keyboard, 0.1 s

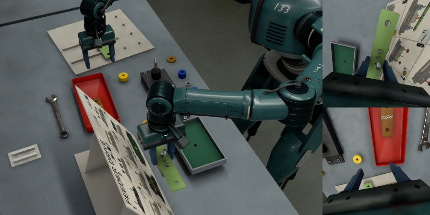R -227 1035 1312, 1 100 0, -91 0 -42, 76. L -16 971 830, 0 100 1, -93 0 -38, 36. Base. Camera 1128, -1 69 72, 100 2 0

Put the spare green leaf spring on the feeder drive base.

R> a2 w24 q1 L> x10
